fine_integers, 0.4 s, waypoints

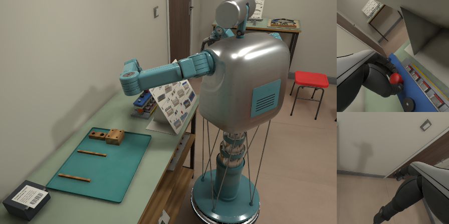R 515 -181 242, 0 0 -100, 100 0 0, 96, tips 15 -12 123, 21 106 124, 4 106 125. L 468 315 137, 0 0 -100, -58 81 1, 24, tips 17 -27 124, 24 -66 125, 6 -67 125. Base. Camera -795 866 898, 72 -40 -57, -50 -86 -3
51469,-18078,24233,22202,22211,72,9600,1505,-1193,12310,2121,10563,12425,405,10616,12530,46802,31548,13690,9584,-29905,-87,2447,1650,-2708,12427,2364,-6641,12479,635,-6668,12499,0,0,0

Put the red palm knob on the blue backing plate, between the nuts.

51527,-18083,24203,22207,22216,67,9600,1501,-1190,12311,2123,10560,12426,403,10614,12531,46882,31487,13696,-2217,-31351,-41,991,1639,-4125,12065,2259,-6006,12312,619,-5902,12233,9,-6,-2
